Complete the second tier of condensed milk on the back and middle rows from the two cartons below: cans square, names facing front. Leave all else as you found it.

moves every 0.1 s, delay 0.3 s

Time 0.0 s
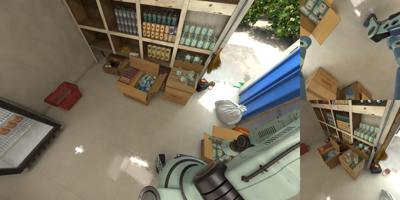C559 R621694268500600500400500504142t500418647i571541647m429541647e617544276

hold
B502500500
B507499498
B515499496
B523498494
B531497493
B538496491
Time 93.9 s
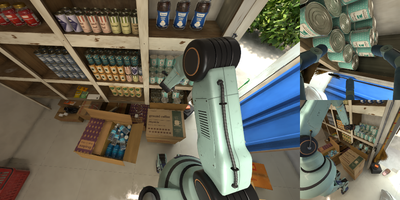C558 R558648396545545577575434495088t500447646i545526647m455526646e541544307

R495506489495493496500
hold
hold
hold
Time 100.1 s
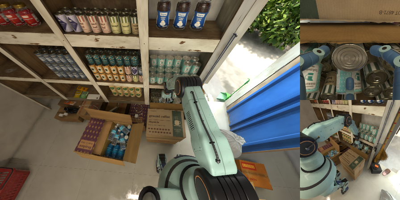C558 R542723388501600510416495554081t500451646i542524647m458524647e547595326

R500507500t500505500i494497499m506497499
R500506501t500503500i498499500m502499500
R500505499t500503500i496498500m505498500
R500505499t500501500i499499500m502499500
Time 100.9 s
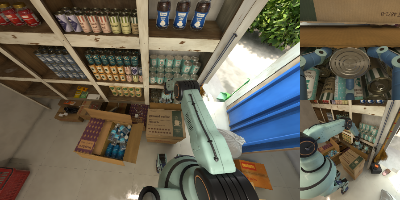C558 R542728389500600506416497554073t500455646i538522646m460523647e548602326

Rm501500500
Rt500505500i496497500m500499500
Rt500504499i495496499m507496499
Rt500515496i482489495m521488495
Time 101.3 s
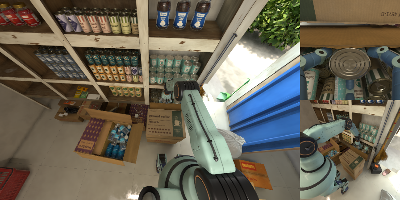C558 R542729389500600506416497554073t500457647i537522646m460523647e548603326

Rt500525492i470482488m532481488
Rt500527491i467481485m535480486
Ri468481486
Rm534481487
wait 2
R500499500
R500498500
R500496500
R499494500
R500492500
R500492500
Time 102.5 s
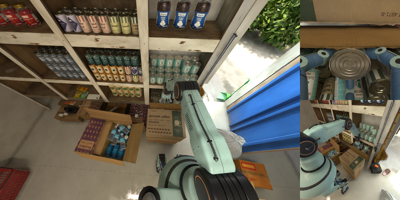C558 R542729389500600506416497554067t500460646i534520646m462522646e548603326

R500492500
R500492500
R500490500
R500490500
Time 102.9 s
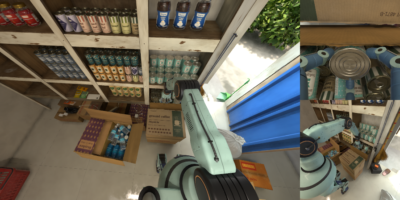C558 R542726389500600506416497554067t500460646i535520646m462522646e548600326

R500491500
R500492500
R500491499502500500500
R500491498504500500500
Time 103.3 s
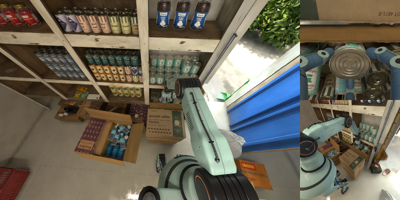C558 R542723389500600506416497554067t500460646i535520646m462522646e548597326

R500492498505500499500
R500492497505500499500
R500493497505500500500
R500493497505500500500
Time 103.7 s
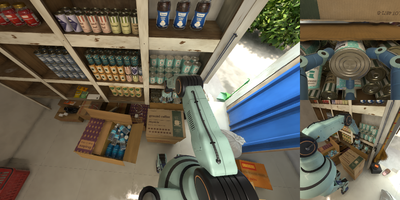C558 R542720388500600509416495554067t500460646i535520646m462522646e548593325

R500492497505500499500
R500492497505500499500
R500493496505500500500
R500492496504500500500
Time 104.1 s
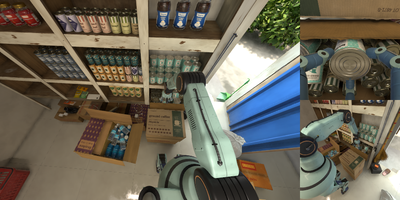C558 R542718387501599516416492554067t500460646i535520646m462522646e548587325

R500492496504500500500
R500491496503500500500i467483486m533480487
R500491497503500500500
R499490497503500500500
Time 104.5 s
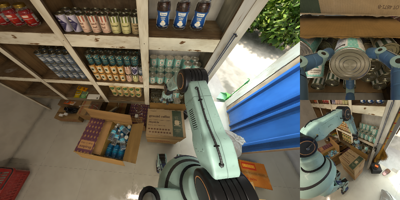C558 R542715386501597523416489553067t500460646i535520646m462522646e547581324

R499490497
R500490497501500500500
R500490497501500500500
R500491497
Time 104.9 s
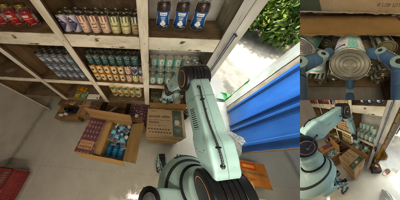C558 R542711385501596528416486552067t500460646i534520646m462522646e547577323

R500491497
R500490498
R500490497
R499491496
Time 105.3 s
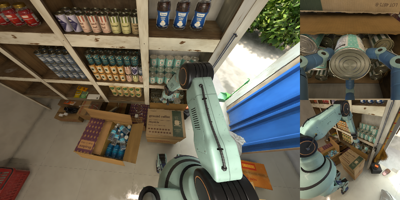C558 R542708384501596529416485552067t500460646i534521646m462522646e547573322

R499491495
R500493493
R500494492499500500500
R499495491498500500500
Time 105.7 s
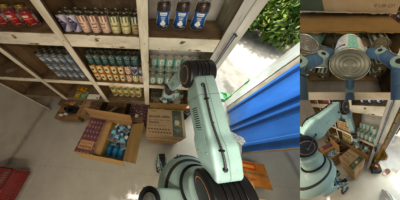C558 R542704383501596529416485552067t500460646i534521646m462522646e547569321

R499496491
R500496492499500500500
R500497494499500500500
R500498497
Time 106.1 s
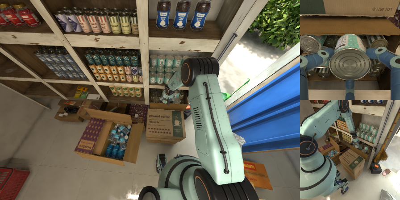C558 R542702379501596527416486552067t500460646i534521646m462522646e547566320

R500498499
hold
hold
hold
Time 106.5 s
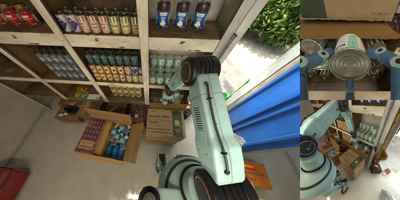C558 R541701377501597526416487553067t500460646i534521646m462522646e547565319

R500499498500501500500
R500499496499503500500
R501499494498506501500
R501500492497510501500
R502501489496513501500
R502501488496515502500
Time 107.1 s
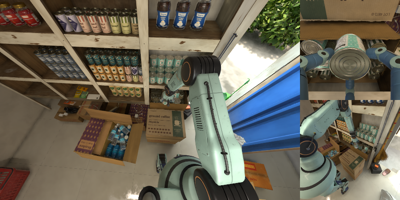C558 R542701376502597525417487554067t500460646i534521646m462522646e547564319

R503501487496516502500
R503502486495516502500
R503502485495517502500
R503501486495517502500
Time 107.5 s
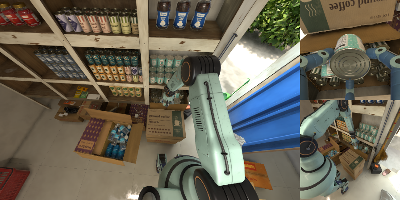C558 R542702372504598520429489569067t500460646i534521646m462522646e546564319

R503501487495516502500
R503503487495517502500
R503505488496517502500
R502506490498517501500
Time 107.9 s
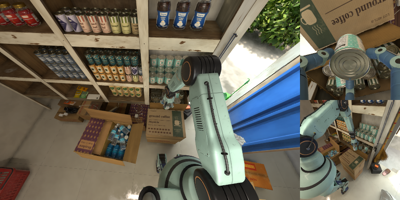C558 R544703365505599511449493586067t500460646i534521646m462522646e547564319

R503507492499517501500
R503509493499517500500
R503510493499517500500
R502511494500517500500
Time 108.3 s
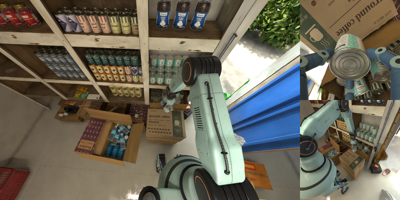C558 R545706360504600505473497596067t500460646i534521646m462522646e548565319

R502510495500518500500
R502511495500518500500
R502511495500517500500
R503510495501517500500
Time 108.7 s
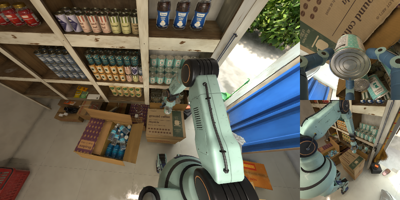C558 R546711357505600503498497600067t500460646i534521646m462522646e548568321

R503510495501517500500i468481486m534481487
R503511495500518500500
R502510496500518500500
R502511495500518500500
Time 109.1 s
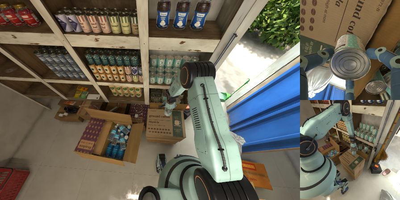C558 R547716355505600502525497597067t500460646i534521646m462522646e548573322

R502511495500517500500
R502512496500517500500
R501513498500517500500
R501513499500517500500
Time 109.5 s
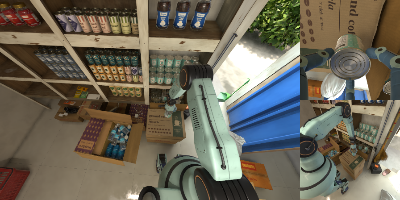C558 R548721353505600500550497587067t500460646i535520646m462522646e549577323

R501513498500517500500
R501513498501518500500
R501512498500516500500
R501511499500513500500
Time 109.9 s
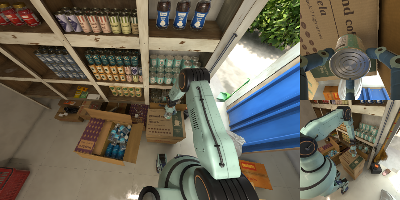C558 R549727352505600498571498571067t500460646i535520646m462522646e549583324

R500510500500510500500
R500508500500507500500
R500506499500504500500
R500505500i467482486m533480487
